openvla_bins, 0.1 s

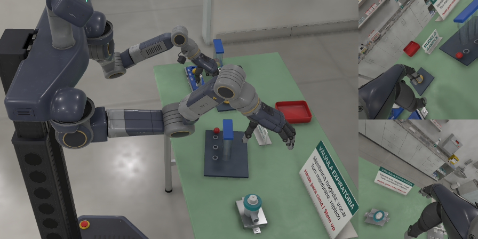R 239 54 1415, 1 75 66, 100 1 -2, 96, tips 15 -12 123, 21 106 124, 4 106 125, -13 107 122, -28 104 102. L 111 -140 2089, 1 75 66, -98 -13 15, 41, tips 14 -19 125, 24 -74 125, 7 -74 125, -10 -41 66, -21 -39 60. Base. Camera 2204, 0 -75 -66

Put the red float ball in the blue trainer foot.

128 128 128 128 128 128 255 128 128 128 128 128 128 128 128 128 128 128 128 128 128 128 132 141 117 128 128 128 106 128 128 128 128 128 128 128 128 128 128 128 128 128 128 128 128 128 128
